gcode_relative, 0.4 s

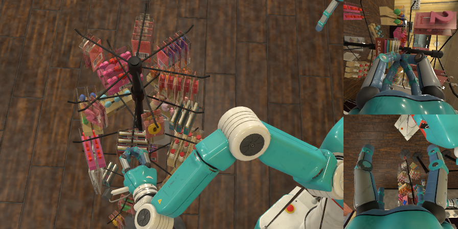R 290 25 1646, 0 0 -100, 0 100 0, 126, tips 0 -73 123, 72 0 123, 0 72 123, -72 0 123. L 416 600 1437, 88 -39 -26, 45 57 69, 4, tips 0 9 121, 9 0 122, 0 -8 121, -5 0 119. Camera -97 917 2773, 35 -31 -88, -66 -75 0

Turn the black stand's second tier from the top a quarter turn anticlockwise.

T2 G91 G1 X-36.6 Y-58.0 Z-0.8 A0.1 B-0.1 C2.9 S0.0
T2 M100 (thumb) 0.0 1.5 -0.1
T2 M100 (index) 0.5 0.0 -0.1
T2 M100 (ring) -0.2 0.0 0.1
